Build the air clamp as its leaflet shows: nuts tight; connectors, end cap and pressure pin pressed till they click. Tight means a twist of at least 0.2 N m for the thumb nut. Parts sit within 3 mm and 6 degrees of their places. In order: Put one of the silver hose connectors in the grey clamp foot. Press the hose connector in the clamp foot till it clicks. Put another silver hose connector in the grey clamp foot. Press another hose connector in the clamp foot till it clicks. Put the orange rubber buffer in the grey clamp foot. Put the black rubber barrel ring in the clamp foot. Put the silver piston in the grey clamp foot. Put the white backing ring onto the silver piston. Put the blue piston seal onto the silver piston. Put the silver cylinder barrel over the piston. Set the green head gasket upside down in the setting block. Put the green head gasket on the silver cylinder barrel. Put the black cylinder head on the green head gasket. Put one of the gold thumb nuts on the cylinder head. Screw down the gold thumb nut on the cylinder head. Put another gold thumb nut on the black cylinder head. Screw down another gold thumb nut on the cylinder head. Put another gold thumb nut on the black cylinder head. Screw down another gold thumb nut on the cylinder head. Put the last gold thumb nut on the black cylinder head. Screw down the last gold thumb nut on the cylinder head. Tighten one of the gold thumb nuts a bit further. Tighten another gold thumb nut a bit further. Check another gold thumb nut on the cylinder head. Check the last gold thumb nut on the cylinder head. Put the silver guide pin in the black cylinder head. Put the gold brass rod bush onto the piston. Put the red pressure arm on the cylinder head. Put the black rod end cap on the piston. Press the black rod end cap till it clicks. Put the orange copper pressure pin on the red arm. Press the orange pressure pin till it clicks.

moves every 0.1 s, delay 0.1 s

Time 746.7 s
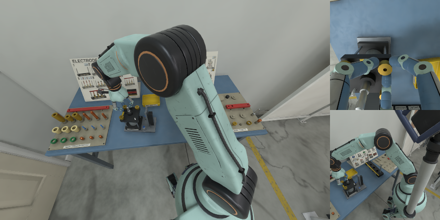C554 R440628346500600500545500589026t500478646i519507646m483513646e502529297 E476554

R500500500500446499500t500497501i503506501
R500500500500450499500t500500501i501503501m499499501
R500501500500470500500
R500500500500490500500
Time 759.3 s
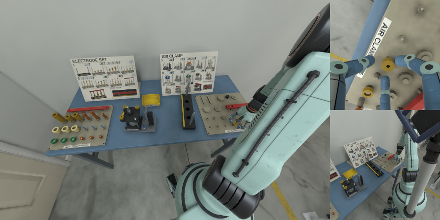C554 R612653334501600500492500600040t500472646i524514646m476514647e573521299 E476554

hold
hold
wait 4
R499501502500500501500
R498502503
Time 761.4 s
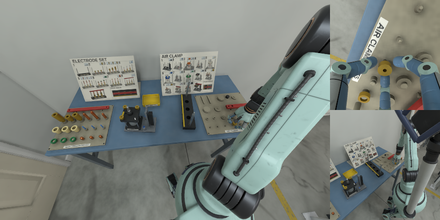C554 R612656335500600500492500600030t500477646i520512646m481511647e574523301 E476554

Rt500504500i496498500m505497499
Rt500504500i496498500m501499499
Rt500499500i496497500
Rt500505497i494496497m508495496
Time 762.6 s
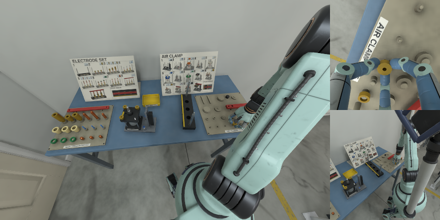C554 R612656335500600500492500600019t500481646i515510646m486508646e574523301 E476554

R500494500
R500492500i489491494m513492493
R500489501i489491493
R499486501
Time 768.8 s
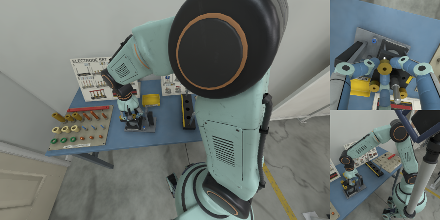C554 R458624328500600499402500521019t500481646i516509646m486507646e517516284 E476554

hold
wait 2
R499500500
R499501500
R500502500
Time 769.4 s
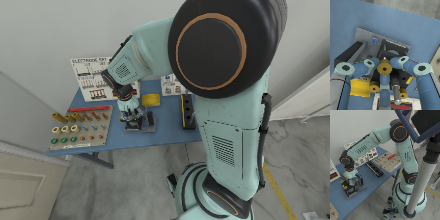C554 R457624328500600499402500521019t500481646i516509646m486507646e517516284 E476554

R501502500
R501502500
hold
R500501500
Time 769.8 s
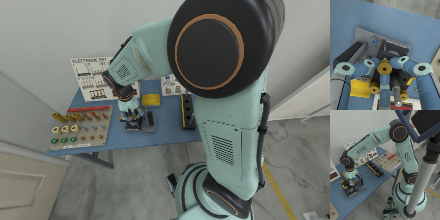C554 R458625328500600499402500521019t500481646i516509646m486507646e517516284 E476554

hold
hold
Ri488491493
hold
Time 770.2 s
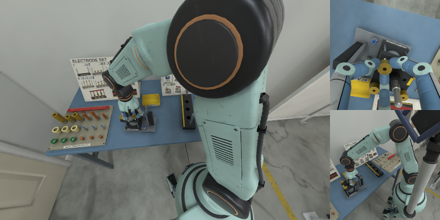C554 R458625328500600499402500521016t500483646i515507646m487506646e516516284 E476554

hold
Ri490494495m510495495
hold
hold
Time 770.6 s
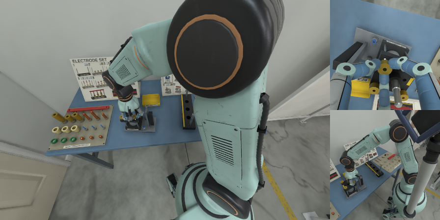C554 R458625328500600499402500521014t500485645i514507645m488506645e516516284 E476554

R500501500
R500502500
R500503500
R500504500
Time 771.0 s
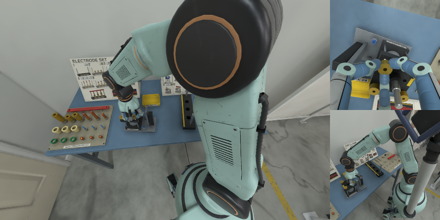C554 R458626328500600499402500521014t500485645i514507645m488506646e516516285 E476554

Ri489494494
hold
hold
hold
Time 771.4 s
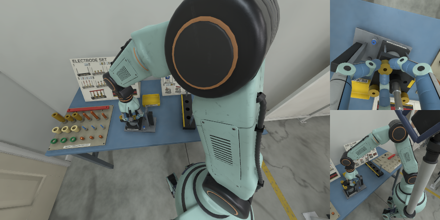C554 R458627328500600499402500521014t500485645i514507645m488506646e516516285 E476554

R500501500
R500502500t500509496m511495494
R500502500
R500502500
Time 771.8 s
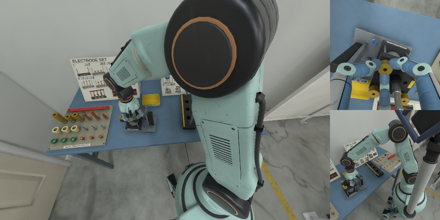C554 R458627328500600499402500521014t500485645i514507645m488506646e516516285 E476554

Ri489494494
hold
R500501500t500510495i486493493m513494493
Rt500512494i485492491m515493492
R500501500499501500500t500513493i483491490m517492490
R500501500499507500500
R500501500500514500500
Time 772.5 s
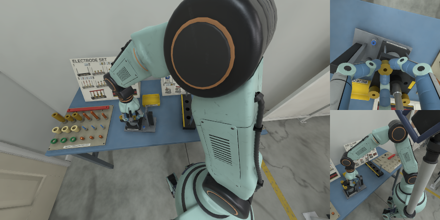C554 R458628328500600499403500523013t500486645i514507645m488507645e515517285 E476554

R500501500500518500500
R500501500500518500500
R500501500500518500500
R500501500500518500500
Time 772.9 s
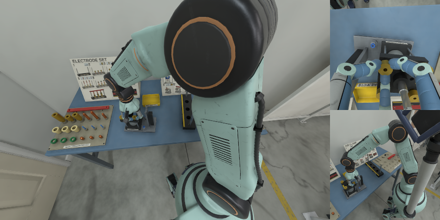C554 R458628328500600499412500547013t500486645i514507645m489507645e516517285 E476554

R500501500500518500500
R500501500500518500500i482492490
R500501500499518500500
R500501500499518500500
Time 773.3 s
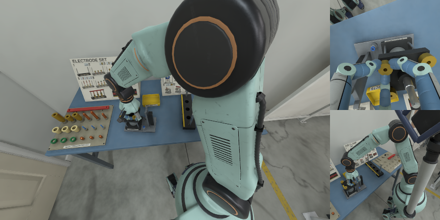C554 R458628328499600499430501571013t500486645i514508645m489507645e516516285 E476554

R500501500500518500500
R500500500500518500500
R500501500500519500500
R500501501500518500500t500510495i484494492m514493492
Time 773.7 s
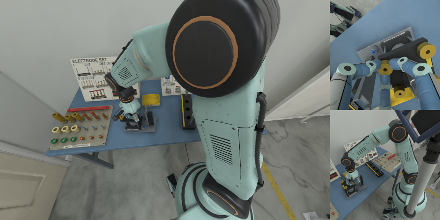C554 R458628328499600499449501586013t500486645i514508645m489507645e516516285 E476554

R500501501500518500500t500508496i486495493m512494494
R500501501500518500500t500510495i484494492m514493493
R500501501500518500500t500512494i482493490m516492491
R499501500500516500500t500513494i482492490m517492490
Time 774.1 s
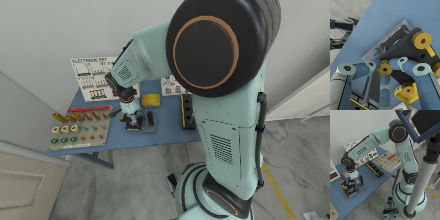C554 R458628328499600499474501597013t500485645i514508645m488507645e516516285 E476554

R499501500500510500500
R500501501
hold
hold
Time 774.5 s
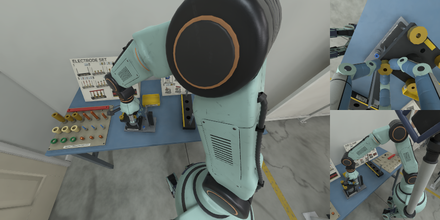C554 R458628328499600499486501599013t500485645i513508645m489507645e516516285 E476554

Rt500506497i490496496m509496496
Rt500499500i499500500m501500500
Rt500498500i502501500m498501500
Rt500496500i503502500m497502500
Rt500493500i507504500m491505500
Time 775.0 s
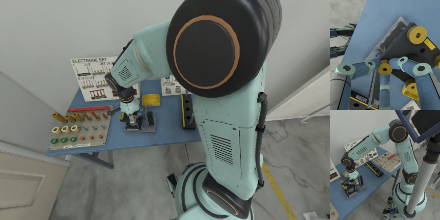C554 R458628328499600499486501599016t500483645i515508646m487507646e516516285 E476554

Rt500491501i507505501m491506501
Rt500495501i505503501m493504501
Rt500498501
R499500500500496500500
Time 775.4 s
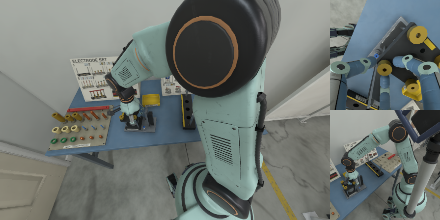C554 R458628328499600499486501599034t500475646i522513646m478512647e516516285 E476554

R499500499500489500500
R500501499500484500500
R500501499500482500500
R500500499500482500500
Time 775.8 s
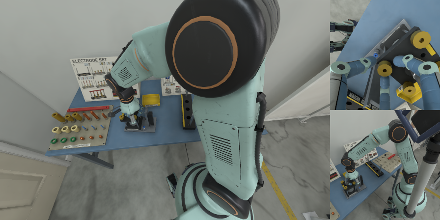C554 R458628328499600499472501596035t500475647i522513646m478513647e516516285 E476554

R499499500500482500500
R499500500500482500500
R499500500500482500500
R500500500500482500500
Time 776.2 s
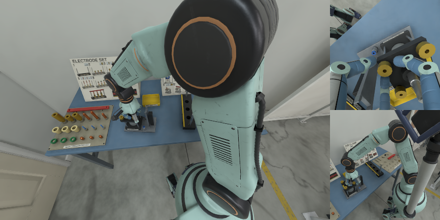C554 R458628328499600499447501585035t500475647i522513646m478513647e516517285 E476554

R500500500501482500500
R500500500501482500500
R500500500500482500500
R500500500500482500500
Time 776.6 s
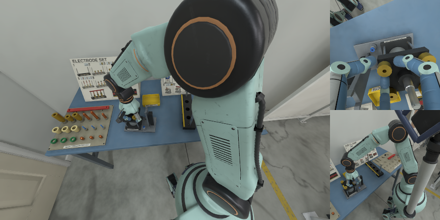C554 R458628328499600499426500567035t500475647i522513646m478513647e516516285 E476554

R500501500500482500500
R500501499500482500500
R500500500500482500500
R500499500500483500500
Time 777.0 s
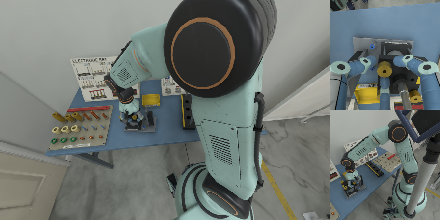C554 R458628328500600499410500544035t500475647i522513646m478513647e515517285 E476554

R500500500500483500500
R500500500501486500500
hold
R500500500500499500500
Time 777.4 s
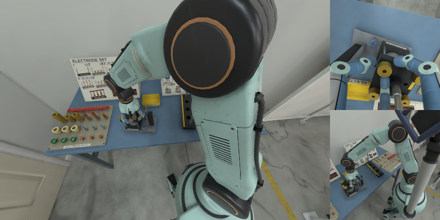C554 R458628328500600500402500521035t500475647i522513646m478513647e516517285 E476554

hold
hold
Rt500505500i496498500m505498500
hold
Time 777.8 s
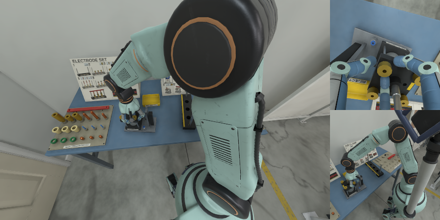C554 R458628328500600500402500520033t500476647i521512646m478512647e516517285 E476554

Rt500505500i496498500m505497500
Rt500505500i496498500m505497500
Rt500505500i496498500m505497500
Rt500500499i496498500m502498500
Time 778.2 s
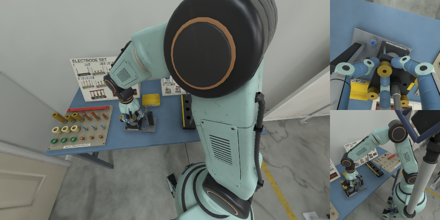C554 R458628328500600500402500520023t500481647i517510646m483510647e515517285 E476554

Rt500499499i496497500m500500499
Rt500508497i494496497m509495496
R500500500500507500500t500515494i487492492m517490491
R500500500500520499500
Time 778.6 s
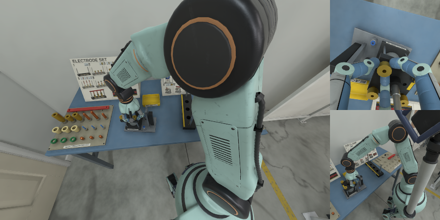C554 R458628328500600500402500521020t500481647i515509647m484509647e516517285 E476554

R500500500500534499500i487493493
R500500500500545500500m514490492
R500499500500551500500t500513494i485493492m515489491
R500499500500553500500t500515493i483492490m517488489
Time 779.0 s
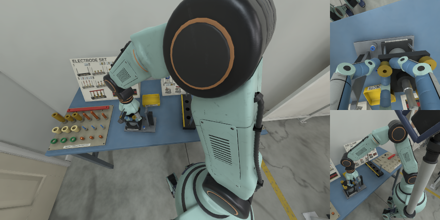C554 R458628328500600499428501570019t500482646i515508646m486510647e515517285 E476554

R499499500500547500500t500516492i481491489m519486488
R500499499500536500500t500517492i481490488m520486487
R500499499500523500500
R500499499500509500500t500514494i484491491m517488490
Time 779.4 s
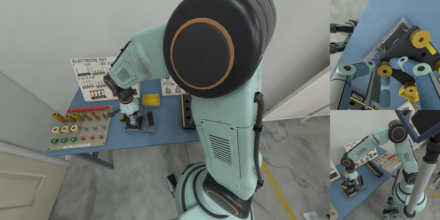C554 R458628328500600499483501599018t500483646i515509646m485509647e515517285 E476554

R500499499500502500500t500511495i486493493m514489492
Rt500513494i484492491m516487490
Rt500515493i482491489m518486488
R500500500t500508497i491495495m510493495
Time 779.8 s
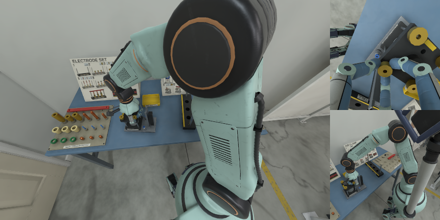C554 R458628328500600499488501599018t500483647i515509646m485509647e515517285 E476554

Rt500499500i500499500m501500500
Rt500498500i502501500m498501500
Rt500496500i503502500m497502500
Rt500493500i506504500m493503500
Ri506503500m493503499
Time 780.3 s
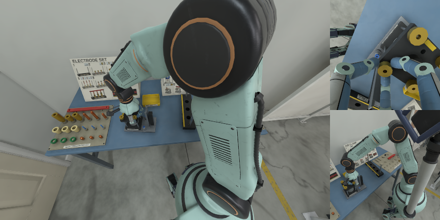C554 R458628328500600499488501599025t500479647i518511646m483511647e515517285 E476554

Ri504502500m496501499
hold
R500500500500487500500
R500500500500465500500
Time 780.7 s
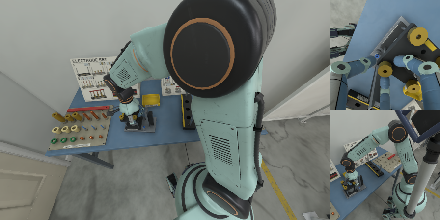C554 R458628328500600499485501599036t500474647i522513646m478513646e515517285 E476554

R500500500500451500500
R500500500500446501500
R500500500500445501500
R500500500500445500500
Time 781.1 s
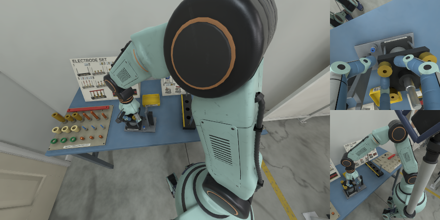C554 R458628328500600499423500563036t500474647i522513646m478513646e516517285 E476554

R499501500500458500500
R499501500500480500500
hold
hold
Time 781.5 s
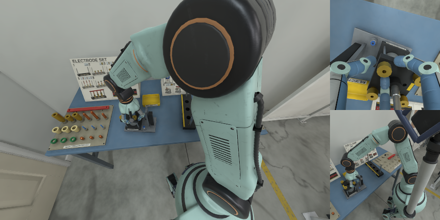C554 R457629328500600499402500519036t500474647i522513646m478513646e515517285 E476554

Rt500506499i496498500m504498500
hold
Rt500506500i496497500
Rt500504500i496497500m504498500
